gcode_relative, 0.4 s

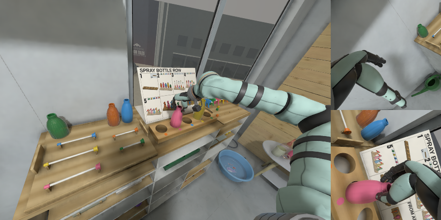R 557 -366 134, 15 -23 -96, 91 41 5, 24, tips 9 21 104, 19 57 105, 3 59 106. L 411 372 336, 0 0 -100, -100 0 0, 81, tips 13 10 103, 18 -89 104, 3 -90 105. Base. Head -31 19. Camera 226 -49 414, 68 -49 -55, -50 -85 15

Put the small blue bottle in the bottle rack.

T1 G91 G1 X0.0 Y0.0 Z0.0 A0.0 B0.0 C0.0 S35.0
T1 M100 (thumb) 2.8 -4.9 0.0
T1 M100 (index) -1.0 4.9 0.0
T1 M100 (middle) 1.0 2.7 -1.0
